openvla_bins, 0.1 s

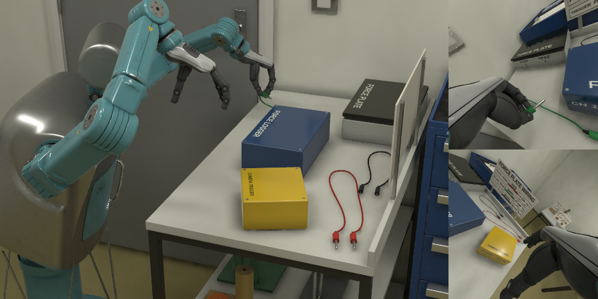R -55 -112 1692, 2 90 43, 98 8 -20, 96, tips 15 -12 123, 21 106 124, 4 106 125. L 119 -177 2274, 9 95 31, -89 22 -40, 7, tips 16 -36 124, 22 -58 125, 5 -59 125. Base. Camera 929, -2 -90 -43

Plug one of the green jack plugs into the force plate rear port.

128 128 128 128 128 128 255 128 128 128 128 128 128 128 128 128 133 129 130 127 117 123 0 128 128 128 128 128 128 128 128 128 128 128 128
